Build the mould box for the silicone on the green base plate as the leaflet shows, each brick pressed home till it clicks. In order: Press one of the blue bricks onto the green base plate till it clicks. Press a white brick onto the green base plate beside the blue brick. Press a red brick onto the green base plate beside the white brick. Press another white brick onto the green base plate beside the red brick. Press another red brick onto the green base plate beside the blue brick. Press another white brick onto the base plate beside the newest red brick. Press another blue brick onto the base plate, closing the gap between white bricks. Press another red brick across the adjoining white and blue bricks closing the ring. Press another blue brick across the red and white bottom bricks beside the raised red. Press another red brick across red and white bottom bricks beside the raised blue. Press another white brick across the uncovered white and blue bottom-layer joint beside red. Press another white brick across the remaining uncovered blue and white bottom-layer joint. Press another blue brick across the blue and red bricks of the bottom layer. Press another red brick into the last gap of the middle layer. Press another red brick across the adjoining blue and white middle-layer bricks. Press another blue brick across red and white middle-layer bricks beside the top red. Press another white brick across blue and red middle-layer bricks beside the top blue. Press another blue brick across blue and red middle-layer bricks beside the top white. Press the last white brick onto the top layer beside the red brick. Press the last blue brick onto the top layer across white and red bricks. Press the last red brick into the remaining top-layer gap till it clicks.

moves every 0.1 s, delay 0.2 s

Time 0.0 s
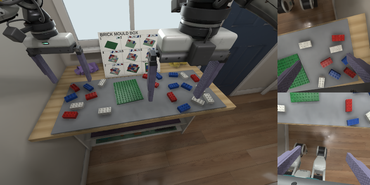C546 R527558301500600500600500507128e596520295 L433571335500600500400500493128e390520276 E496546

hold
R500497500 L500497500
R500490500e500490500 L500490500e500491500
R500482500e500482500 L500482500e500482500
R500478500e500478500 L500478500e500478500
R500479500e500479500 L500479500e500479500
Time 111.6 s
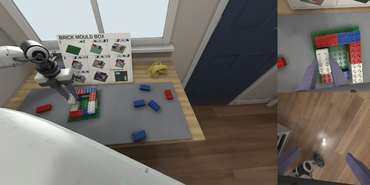C550 R636604228500600500538500408128e617533156 L414616333500600500599500517030e370532274 E522551

L500508502
L500505501
L497504500
L495505499
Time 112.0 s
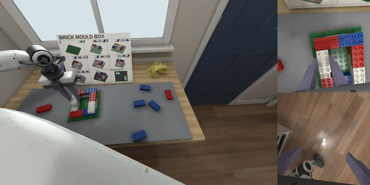C550 R636604228500600500538500408128e617533155 L414620334500600500598500517030e371533276 E522551

L497505500500500500500
L501507500
L501513500
L500519500
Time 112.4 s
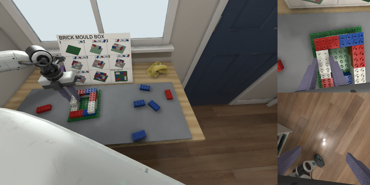C550 R635604229500600500538500408128e617533156 L413620334501600500598499517030e370533276 E522551

L499520500
hold
hold
hold
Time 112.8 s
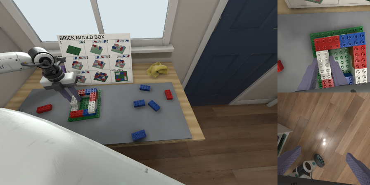C550 R635604229499600500538501408128e616533156 L413622335500600500599500517031e371533277 E522551

L501508500
L501504500499500499515
hold
L501503500
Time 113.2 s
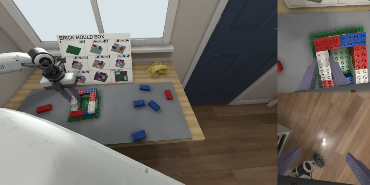C550 R635604229500600500538501408128e617533156 L413622334500600500599500517031e371533277 E522551

hold
hold
L500501500500500500500
L500498500
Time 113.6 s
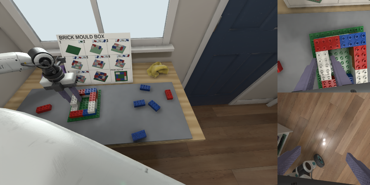C550 R636604228500600500538500408128e617533156 L414623334500600500599500517046e371533276 E522551

L500488500
L503477500500501500500
L515471499500507500500
L530472499500514500500
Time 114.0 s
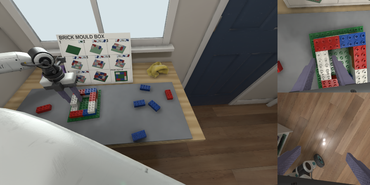C550 R636603228500600500538500408128e617533155 L414621334500600500599500517046e371533276 E522551

L545481498500521500500
L555490498500526500500e516509535
L559497500499530500500e522509543
L560500501499532500500
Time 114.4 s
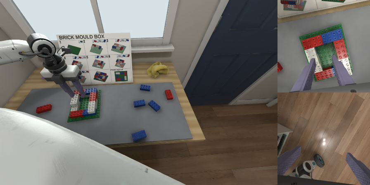C550 R636604228500600500538500408128e617533156 L426610333500600500600500497046e373534281 E522551

L559501500500533500500
L558502499500533499500
L558502500500533499500
L558501501500533499500
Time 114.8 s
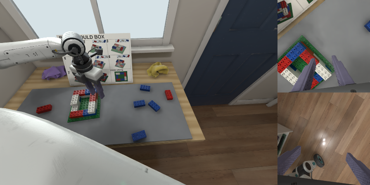C551 R636604228500600500538500408128e617533155 L452609333500600500587500452046e385539299 E522551

L559499500500532499500e548505532
L559499499500529499500e549502528
L555500498501525499500e550501523
L549501498501520500500
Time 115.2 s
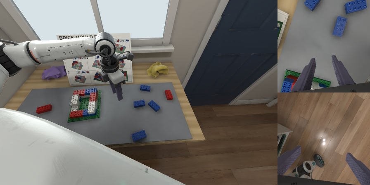C550 R636604228500600500538500408128e617533155 L477610333500600499553499415046e405543315 E522551

L538502499501514499500
L526503499500509499500
L513503500500504499500
hold
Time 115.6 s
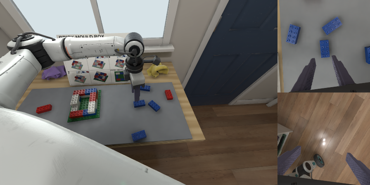C550 R636604228500600500538500408128e617533156 L499610332499600500524500403046e424543323 E522551

hold
L500500500
L501502500500500500500
L501512499
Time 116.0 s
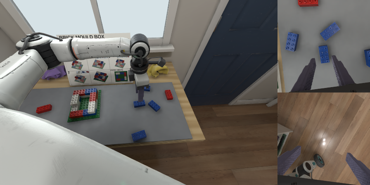C550 R636604228500600500538500408128e617533155 L502611332500600500521500402046e427544323 E522551

L501522498
L500527499
L500528500
L499524500
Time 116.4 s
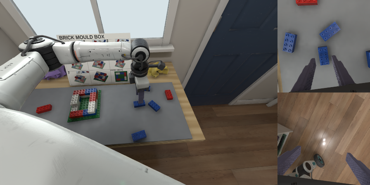C550 R636604228500600500538500408128e617533156 L503615332500600500521500402046e428546323 E522551

L499518500
L499512500
L500507500500501500460
L500503500500501500460
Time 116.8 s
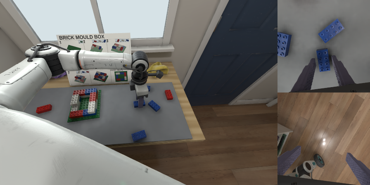C550 R636604228500600500538500408128e617533155 L502626332500600500521500402046e428551322 E522551

L500501500500500500460
hold
hold
L500500500500500500469
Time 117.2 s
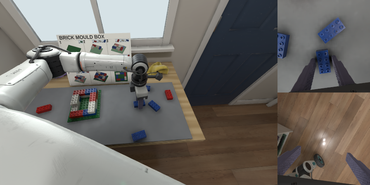C550 R636604228500600500538500408128e617533155 L502628332500600500520500402046e428551322 E522551

L500498500
L501488500
L500476500
L491465498
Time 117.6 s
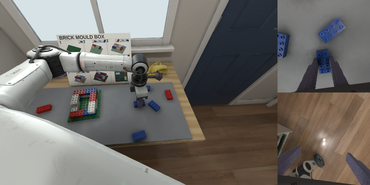C550 R636604228500600500538500408128e617533155 L502628332500600500520500402030e428551322 E522551

L479461495
L462471491
L447484489499501500500
L439493487
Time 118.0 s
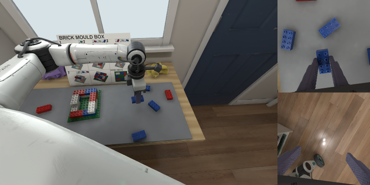C550 R636604228500600500538500408128e617533155 L498614331500600500520500402030e423545322 E522551

L437498485
L437501485499501501500
L438501486
L438502486500501501500
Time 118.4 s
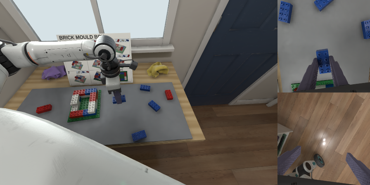C550 R636604228500600500538500408128e617533155 L473609326501600500520500402030e399542311 E522551

L439502486500501501500
L444503488
L451505491
L463509493
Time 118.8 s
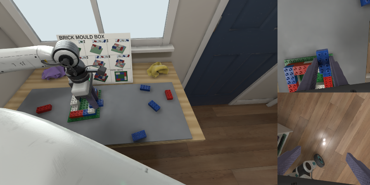C550 R636604228500600500538500408128e617533155 L446610320501600500518500402030e377537289 E522551

L475511495
L487508497
hold
hold
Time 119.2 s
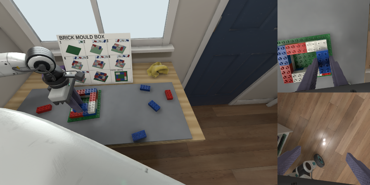C550 R636604228500600500538500408128e617533155 L430613316500600500518500402030e370532273 E522551

L500500500500501500500
hold
hold
L500502501
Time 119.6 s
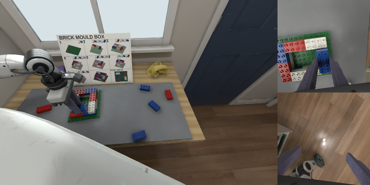C550 R636604228500600500538500408128e617533155 L428614316500600500517500401030e369531272 E522551

L499505501
L499508500
L500510499
L502511499
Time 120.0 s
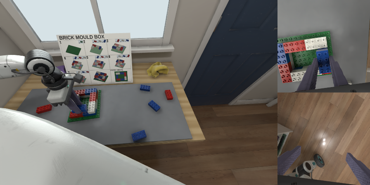C550 R636604228500600500538500408128e617533155 L428615316500600500517500401030e369531272 E522551

L503510500
L502508500
L501505501
L500503503
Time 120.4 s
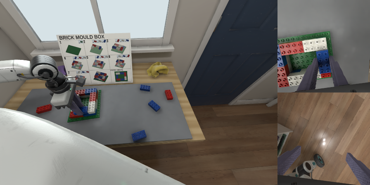C550 R636604228500600500538500408128e617533155 L429620316500600500517500401030e370532274 E522551

L500502505
L500503502
L501503499
L501510499
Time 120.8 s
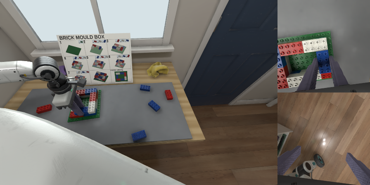C550 R636604229500600500538500408128e617533156 L429621317500600499517499401030e370532275 E522551

L500516500
L500515500
L500514500
hold
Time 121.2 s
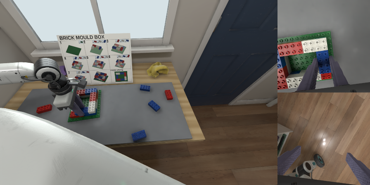C550 R635604229500600500538501408128e617533156 L429622317500600500517500401030e370533276 E522551

hold
L499508500
L498503500499500500515
L498502500
hold
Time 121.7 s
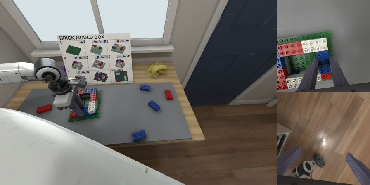C550 R635604229500600500538500408128e617533156 L429622317500600500517500401030e370532275 E522551

hold
L499500500
hold
L500498500
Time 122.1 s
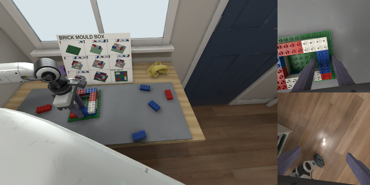C550 R636604228500600500538500408128e617533155 L428622317500600500517500401045e370532275 E522551

L500488500
L503477500500499500500
L517472505500494500500
L534474511500489500500
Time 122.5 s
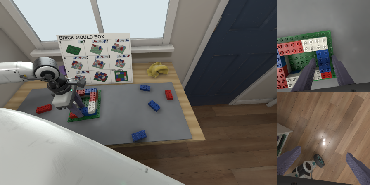C551 R636604228500600500538500408128e617533155 L428620317500600499517499401045e370532274 E522551

L548483516500485500500
L556493519500481500500e532514557
L560499519500479500500e541511558
L561501519500477500500e546509553
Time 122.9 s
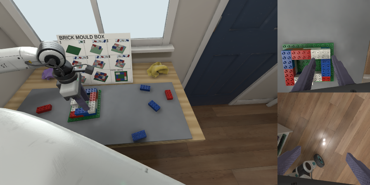C550 R636604228500600500538500408128e617533156 L441610321500600500532500405045e375536286 E522551

L561502517500476500500
L561501516501475499500
L562501516501474499500
L562500517501474499500
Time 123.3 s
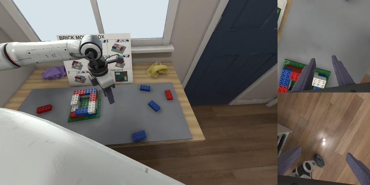C550 R636604228500600500538500408128e617533155 L468610329499600499562500421045e396541309 E522551

L562499519501474499500
L561499520501474500500
L560500519501475500500
L560500519501476499500
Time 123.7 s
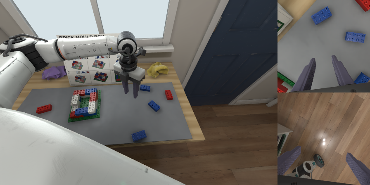C550 R636604228500600500538500408128e617533156 L495610336500600499587500451045e421544322 E522551

L560500518501477499500
L559500517501479499500
L555500517501482499500
L549501517501486499500
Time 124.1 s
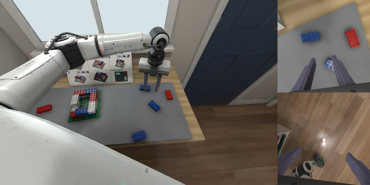C550 R636604228500600500538500408128e617533156 L521610343499600499599501486045e450544325 E522551

L538502514502490499500
L526503510502493499500
L513503506
L504502503501499499500
